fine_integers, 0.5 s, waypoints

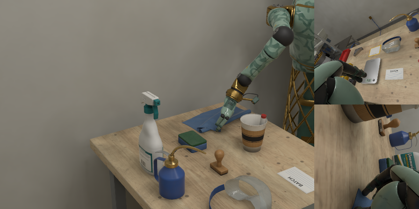R 389 -355 912, -6 -42 -91, 99 -13 0, 11, tips 11 23 104, 13 57 104, 6 36 62. L 377 -36 1298, 0 0 -100, -100 0 0, 81, tips 13 10 103, 18 -89 104, 3 -89 105. Camera 1943 -129 1739, -87 -26 -42, -27 96 -3
38939,-35451,91172,21229,18544,-4720,1092,1138,2325,10389,1294,5744,10439,566,3610,6193,37713,-3560,129761,-22214,22214,32,8060,1268,1028,10333,1783,-8897,10428,347,-8946,10526

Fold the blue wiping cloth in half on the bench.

39021,-35526,90997,21227,18572,-4708,0,1389,3621,10108,1414,4522,10216,571,3612,5688,37837,-3639,129728,-22219,22213,55,8060,1268,1028,10333,1783,-8897,10428,347,-8946,10526
